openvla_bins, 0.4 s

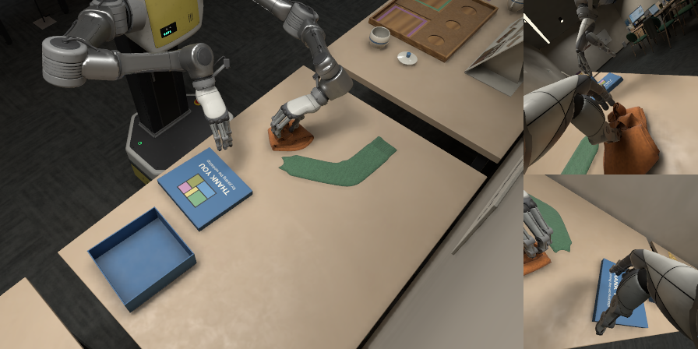R -127 -136 1335, -1 57 82, 41 75 -52, 104, tips 9 -10 133, 25 108 136, 7 112 136, -12 113 132. L 73 -153 1435, -32 66 68, 84 -13 52, 48, tips 13 -19 134, 25 -83 135, 6 -83 135, -11 -83 132. Base. Camera 1144, 1 -57 -82

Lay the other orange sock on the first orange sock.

128 128 128 128 128 128 255 128 128 128 128 128 128 128 128 128 128 128 128 98 137 121 128 128 128 118 128 128 128 128 128 128 128 128 128 128 128 128 128 128 128
